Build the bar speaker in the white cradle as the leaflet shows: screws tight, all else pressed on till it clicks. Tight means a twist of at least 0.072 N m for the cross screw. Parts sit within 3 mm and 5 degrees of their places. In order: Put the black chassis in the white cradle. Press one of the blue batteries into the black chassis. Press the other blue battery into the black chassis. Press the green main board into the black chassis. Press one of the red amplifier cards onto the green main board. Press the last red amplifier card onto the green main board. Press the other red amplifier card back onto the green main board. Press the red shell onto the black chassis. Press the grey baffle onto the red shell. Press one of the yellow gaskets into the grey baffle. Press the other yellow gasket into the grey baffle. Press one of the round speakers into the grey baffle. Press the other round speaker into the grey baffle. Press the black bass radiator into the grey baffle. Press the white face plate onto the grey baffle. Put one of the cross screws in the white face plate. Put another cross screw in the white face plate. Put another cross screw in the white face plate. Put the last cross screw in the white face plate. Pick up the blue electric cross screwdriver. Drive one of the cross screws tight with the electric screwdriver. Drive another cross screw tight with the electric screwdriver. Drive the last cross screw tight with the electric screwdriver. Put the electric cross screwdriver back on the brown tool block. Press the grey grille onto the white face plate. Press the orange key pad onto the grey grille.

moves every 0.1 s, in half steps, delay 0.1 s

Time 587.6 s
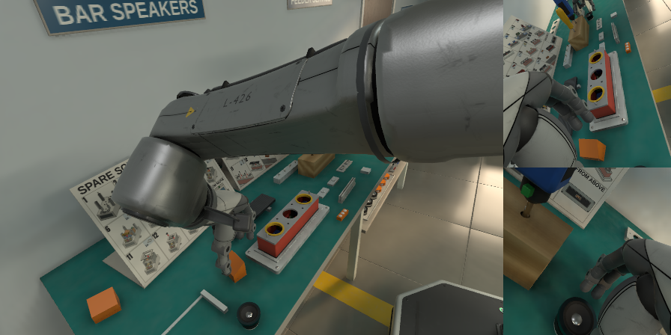C530 R585631519498600501422498563062t512512634i525589635m507590635r489543571e674530530 L481586336500600500470500405066t512490634i526408635m507408635r489456571e542505275

R503510500
hold
hold
hold
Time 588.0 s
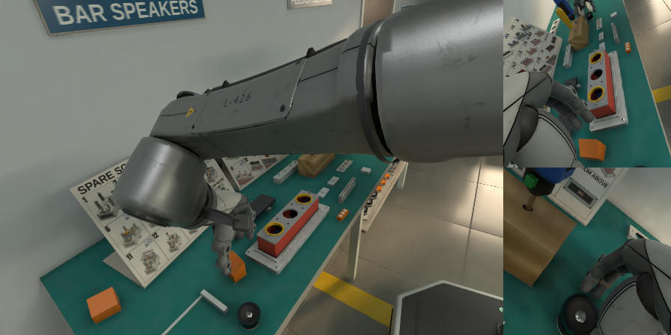C530 R585633519498600501422498563062t512512634i525589635m507590635r489543571e674531530 L481586336500600500470500405066t512490634i526408635m507408635r489456571e542505275

Rt501505500i500496500m500496500
Rt501508500i500493500m500493500
Rt502511500i500490500m500490500
Rt502511501i500490500m500490500
Rt501506501m500489500
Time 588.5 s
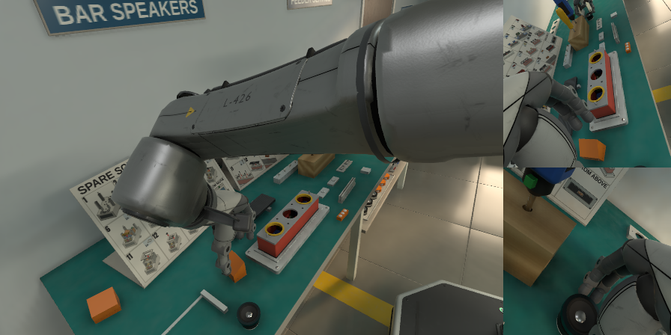C530 R585632519498600501422498563044t514520635i526580636m507580636r489543571e674531530 L481586336500600500470500405066t512490634i526408635m507408635r489456571e542505275

Rt500500499i500499500m500499500
Rt500506498i499498499m500499498r500500498
Rt501510498i499497499m499498498r500500497
R503500500t501509499r500500497
